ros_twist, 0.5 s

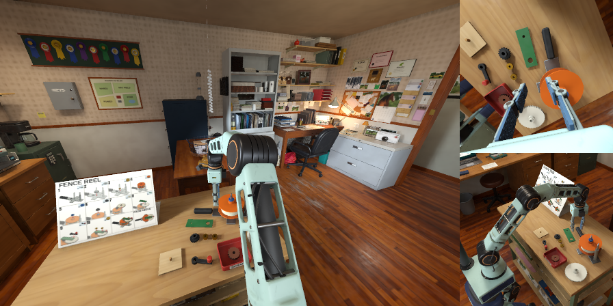R 607 -94 166, 0 0 -100, 91 -42 0, 49. Camera 5 97 683, 84 -37 -39, -40 -92 0

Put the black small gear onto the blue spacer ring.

twist: {linear: {x: -0.073, y: 0.189, z: -0.071}, angular: {x: 0.00, y: 0.00, z: 0.00}}
gripper: {position: 0.043}
